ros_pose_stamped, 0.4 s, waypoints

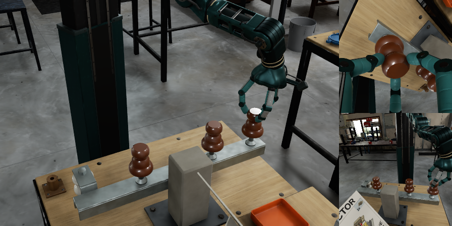R 631 -8 240, -7 -27 -96, -21 -94 28, 41, tips 0 -29 151, 25 15 152, -24 14 151. Base. Camera 1074 -875 878, -55 62 -56, 74 67 1
pose: {position: {x: 0.6310, y: -0.0078, z: 0.2400}, orientation: {x: 0.984, y: -0.109, z: -0.018, w: 0.139}}
gripper: {position: 0.0407}
thumb: {thumb_x: 0.0000, thumb_y: -0.0288, thumb_z: 0.1513}
index: {index_x: 0.0251, index_y: 0.0145, index_z: 0.1517}
middle: {middle_x: -0.0243, middle_y: 0.0140, middle_z: 0.1514}
base: {forward: 0.0000, left: 0.0000, turn_left: 0.000}

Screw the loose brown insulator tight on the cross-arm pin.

pose: {position: {x: 0.6321, y: -0.0084, z: 0.2407}, orientation: {x: 0.846, y: -0.514, z: -0.072, w: 0.121}}
gripper: {position: 0.0257}
thumb: {thumb_x: 0.0000, thumb_y: -0.0127, thumb_z: 0.1450}
index: {index_x: 0.0032, index_y: 0.0005, index_z: 0.1408}
middle: {middle_x: -0.0047, middle_y: 0.0022, middle_z: 0.1416}
base: {forward: 0.0001, left: 0.0000, turn_left: 0.000}
